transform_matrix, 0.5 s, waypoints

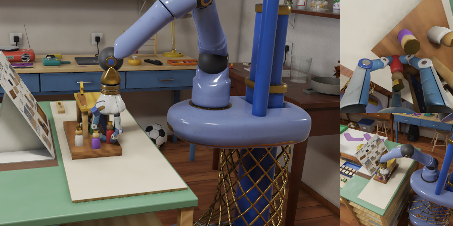R 463 149 49, 0 -5 -100, 34 -94 5, 15, tips 0 -17 144, 15 6 144, -12 7 143. Base. Camera 696 1396 521, -31 -90 -29, -95 31 4
matrix: 0.940 0.342 0.000 0.463 0.341 -0.939 -0.050 0.149 -0.017 0.047 -0.999 0.049; gripper: 0.015; thumb: 0.000 -0.017 0.144; index: 0.015 0.006 0.144; middle: -0.012 0.007 0.143
base: 0.000 0.000 0.000

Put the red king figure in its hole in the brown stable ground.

matrix: 0.939 0.343 -0.001 0.464 0.342 -0.937 -0.066 0.150 -0.024 0.062 -0.998 0.038; gripper: 0.000; thumb: 0.000 -0.007 0.139; index: 0.002 -0.001 0.137; middle: -0.001 -0.002 0.135
